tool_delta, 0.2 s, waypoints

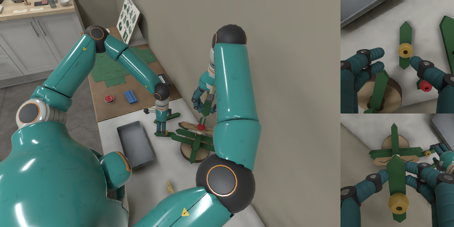R 132 431 376, -3 100 1, -95 -3 31, 20, tips 0 -20 145, 12 18 146, -12 18 147. L -22 712 488, 1 100 -5, 10 5 99, 37, tips 0 28 145, 12 -27 146, -12 -27 146. Base. Camera 1646, 2 78 63, 100 -2 0

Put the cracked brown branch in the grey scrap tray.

R500500490500500500485t500519492i500485494m500484493 L476484457499501508501t500502500i500499500m500499500 B500500500
